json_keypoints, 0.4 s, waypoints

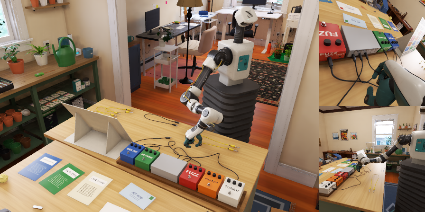R 356 -549 83, 5 8 -100, -29 -95 -9, 11, tips 18 28 107, 17 66 108, 6 43 74, -10 40 66, -22 39 59. Base. Camera 1425 -1264 1051, -80 37 -48, 42 91 0
{"arm": {"points": [350.5, -558.9, 202.3, 360.6, -534.4, 84.2, 351.4, -564.3, 81.4], "thumb": [17.9, 28.2, 106.5], "index": [17.3, 65.9, 107.9], "middle": [6.1, 43.1, 73.9], "ring": [-9.7, 40.2, 66.1], "little": [-21.6, 39.2, 59.3]}, "base": [0.0, 0.0, 0.000]}

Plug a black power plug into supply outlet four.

{"arm": {"points": [328.0, -463.7, 195.5, 326.2, -447.6, 75.6, 331.7, -478.7, 75.5], "thumb": [17.9, 28.1, 106.6], "index": [17.2, 65.6, 107.8], "middle": [6.1, 43.2, 74.1], "ring": [-9.7, 40.2, 66.2], "little": [-21.5, 39.2, 59.4]}}
